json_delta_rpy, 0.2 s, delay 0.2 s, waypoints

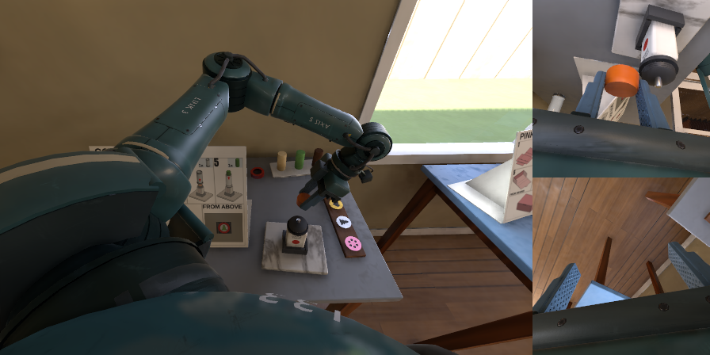R 395 -247 313, 0 0 -100, 0 100 0, 110. L 402 206 164, -30 40 -87, -79 -61 -1, 38. Base. Head 43 42. Camera 91 57 537, 54 51 -67, 68 -73 0

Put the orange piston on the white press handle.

{"right": {"position": {"x": -0.1, "y": -0.3, "z": 0.1}}, "left": {"position": {"x": -41.2, "y": -17.8, "z": 20.0}, "rotation": {"roll": -0.3, "pitch": 0.4, "yaw": 6.0}, "grip": 0.29}, "base": {"forward": 0.0, "left": -0.1, "turn_left": 0.0}, "head": {"pan": -0.1, "tilt": 0.0}}
